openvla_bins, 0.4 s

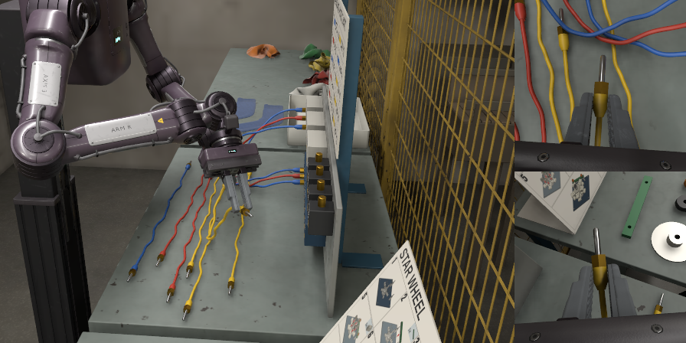R -31 67 1132, 24 92 -30, -93 13 -33, 14. L -79 25 1623, 19 58 79, 94 13 -32, 14. Base. Camera 771, 2 -91 -42

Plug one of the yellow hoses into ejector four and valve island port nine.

145 134 134 133 86 117 0 140 93 87 116 183 143 1 128 128 128
